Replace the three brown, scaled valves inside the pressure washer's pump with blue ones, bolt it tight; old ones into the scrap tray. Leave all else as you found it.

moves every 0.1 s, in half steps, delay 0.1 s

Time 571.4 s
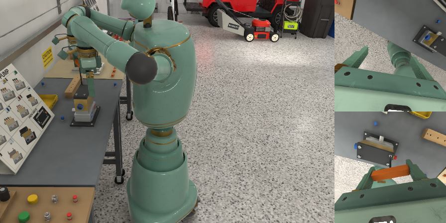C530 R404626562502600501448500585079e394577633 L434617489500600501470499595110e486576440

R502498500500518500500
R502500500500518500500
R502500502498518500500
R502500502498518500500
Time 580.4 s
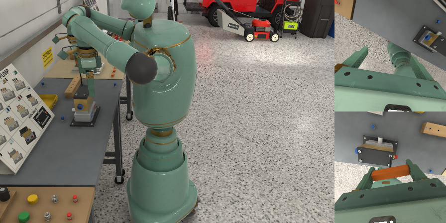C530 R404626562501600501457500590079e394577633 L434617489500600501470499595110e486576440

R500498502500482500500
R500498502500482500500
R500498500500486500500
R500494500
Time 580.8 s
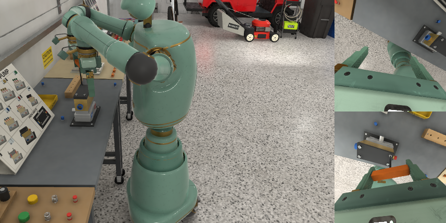C530 R404626562502600500445501584079e395576633 L434617489500600501470499595110e486576440

R500492500
R502490502
R502492500500500502500
R504500497
R501502496
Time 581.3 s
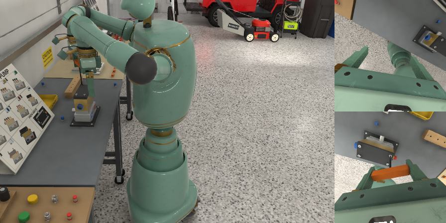C530 R404626562502600501444500583079e395576633 L434617489500600501470499595110e486576440

R501502494
R499502496
R498500500
R498500502
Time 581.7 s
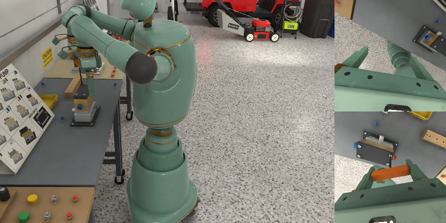C530 R404626561501600502445499583079e395576632 L434617489500600501470499595110e486576440

hold
R500500500
R502500498
R501498496
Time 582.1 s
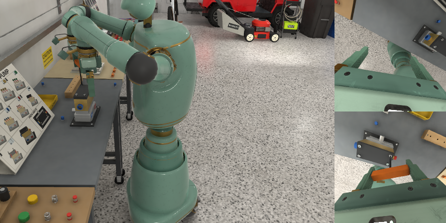C530 R404626562502600501444500583079e395576633 L434617489500600501470499595110e486576440

hold
R500498498498504500500
R500498500498512500500
R500498500498516500500
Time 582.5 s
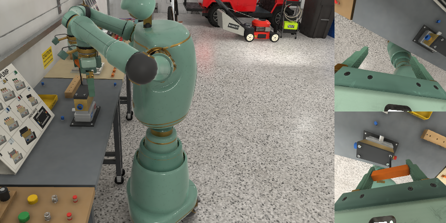C530 R404626561501600502445499584079e395576632 L434617489500600501470499595110e486576440

R500498502498518500500
R500498502498518500500
R500498500500518500500
R500500500500518500500
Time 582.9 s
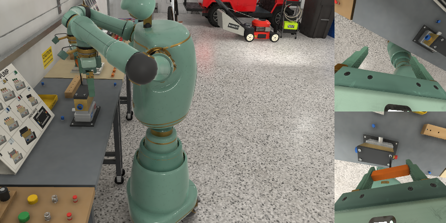C530 R404626562502600501457500590079e394577633 L434617489500600501470499595110e486576440

R504500499500518502500
R504502499500518502500
R502502500500518500500
R500504500500518498500
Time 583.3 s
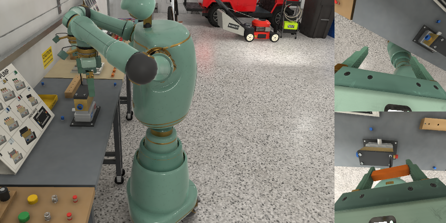C530 R404626561501600501470499595079e394577632 L434617489500600501470499595110e486576440

R500504500500518498500
R502502502498514500500
R502500502
R500498500500502498500
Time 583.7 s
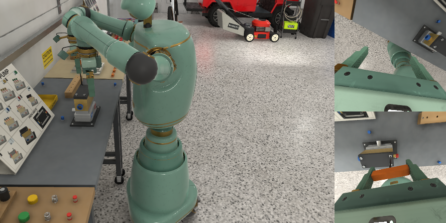C530 R404627562501600501482500598079e394578633 L434617489500600501470499595110e486576440

R500494500
hold
R502494498
R501498496
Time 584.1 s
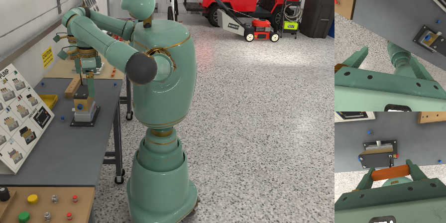C530 R404627562502600501483500599079e394578633 L434617489500600501470499595110e486576440

R501500494
hold
R500502500
R500502502
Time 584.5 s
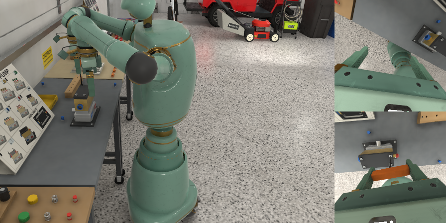C530 R404627561501600502483499599079e394577632 L434617489500600501470499595110e486576440

hold
R500502502
R500500502
R500498502
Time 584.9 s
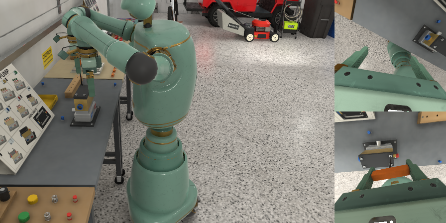C530 R404626562501600501483500598079e394578633 L434617489500600501470499595110e486576440

hold
R500498502500496500500
R502498502500488500500
R504498501500484502500
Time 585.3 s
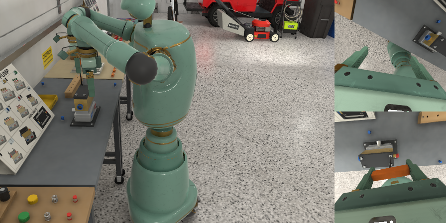C530 R403626562502600500482500598079e394578633 L434617489500600501470499595110e486576440

R502500500502482502500
R502500500502482500500
R502500502500482500500
R502498502500482500500
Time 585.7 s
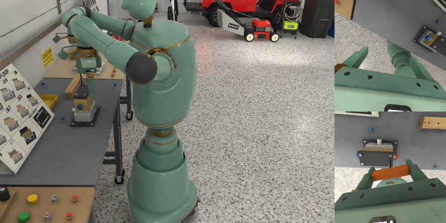C530 R404626562501600501469500595079e394577633 L434617489500600501470499595110e486576440

R498498502500482498500
R498498502500482498500
R500500502500482500500
R502500500502482502500
